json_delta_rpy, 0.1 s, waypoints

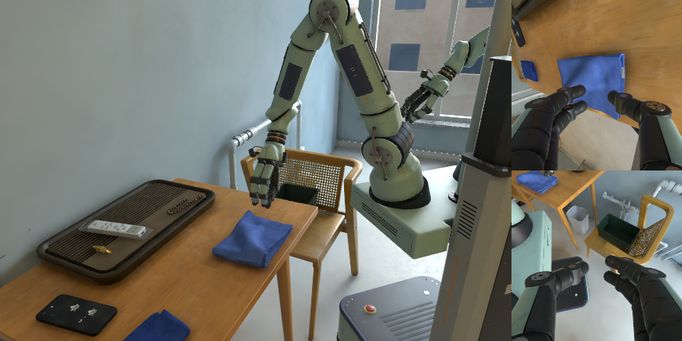R 361 -94 973, 12 61 -78, 97 -23 -3, 26, tips 0 -25 176, 15 23 178, -15 24 178. L 166 563 842, -42 37 -83, 59 -59 -56, 35, tips 0 30 177, 15 -28 178, -15 -28 178. Camera -782 872 1384, 87 -26 -41, -30 -95 -4

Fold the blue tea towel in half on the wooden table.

{"right": {"position": {"x": -0.2, "y": 0.4, "z": 0.2}, "thumb": {"thumb_x": 0.0, "thumb_y": 0.1, "thumb_z": 0.0}, "index": {"index_x": 0.0, "index_y": 0.1, "index_z": -0.1}, "middle": {"middle_x": 0.0, "middle_y": 1.2, "middle_z": 0.1}}, "left": {"position": {"x": -5.5, "y": 13.6, "z": 31.7}, "rotation": {"roll": -9.4, "pitch": -10.9, "yaw": 0.3}, "thumb": {"thumb_x": 0.0, "thumb_y": 0.1, "thumb_z": 0.0}, "index": {"index_x": 0.0, "index_y": -0.4, "index_z": 0.1}, "middle": {"middle_x": 0.0, "middle_y": -0.1, "middle_z": -0.1}}}
